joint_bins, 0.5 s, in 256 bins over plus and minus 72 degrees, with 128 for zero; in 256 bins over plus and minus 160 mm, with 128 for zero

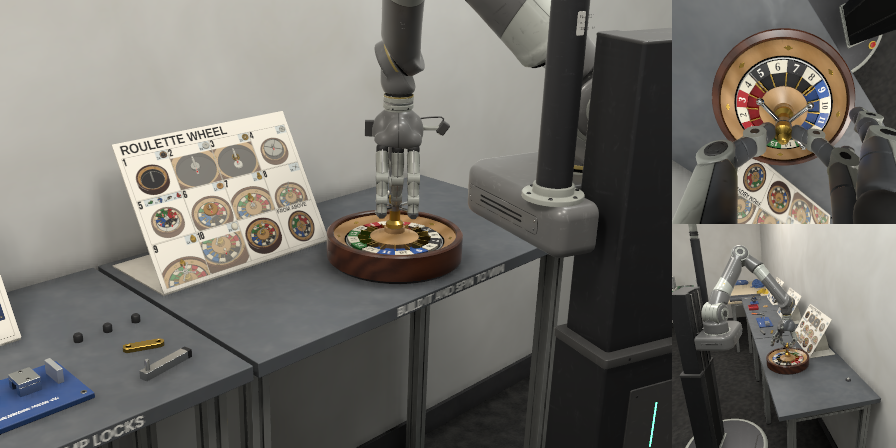R joints -74 41 -63 128 41 53 165, 447 144 142, 0 0 -100, -90 44 0, 18, tips 0 -23 175, 30 94 176, 0 18 177, -30 94 176. Torso joints 872. Base. Camera -1041 952 701, 85 -39 -35, -41 -91 0

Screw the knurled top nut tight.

126 132 124 128 131 133 123 37 128 109 135 128 128 128 128 154 139 128 128 128 128 128 128 128
